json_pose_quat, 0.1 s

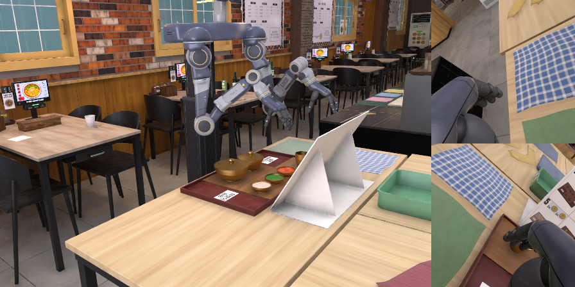R 364 -19 145, 0 0 -100, 100 9 0, 96, tips 15 -12 123, 21 105 125, 4 107 125, -13 107 122, -28 105 102. L 458 212 183, 0 0 -100, -94 -35 0, 96, tips 15 12 123, 21 -106 124, 4 -106 125, -13 -107 122, -28 -104 102. Base. Camera 1218 -1399 547, -64 72 -28, 75 66 -4
{"right": {"position": [0.364, -0.019, 0.145], "rotation": [0.002, -0.675, -0.738, -0.001], "gripper": 0.096, "thumb": [0.015, -0.012, 0.123], "index": [0.021, 0.105, 0.125], "middle": [0.004, 0.107, 0.125], "ring": [-0.013, 0.107, 0.122], "little": [-0.028, 0.105, 0.102]}, "left": {"position": [0.458, 0.212, 0.183], "rotation": [0.000, -0.822, 0.569, -0.001], "gripper": 0.096, "thumb": [0.015, 0.012, 0.123], "index": [0.021, -0.106, 0.124], "middle": [0.004, -0.106, 0.125], "ring": [-0.013, -0.107, 0.122], "little": [-0.028, -0.104, 0.102]}, "base": [0.000, 0.000, 0.000]}

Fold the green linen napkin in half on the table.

{"right": {"index": [0.021, 0.106, 0.124]}, "left": {"position": [0.460, 0.201, 0.184]}, "base": [-0.002, 0.011, 0.000]}
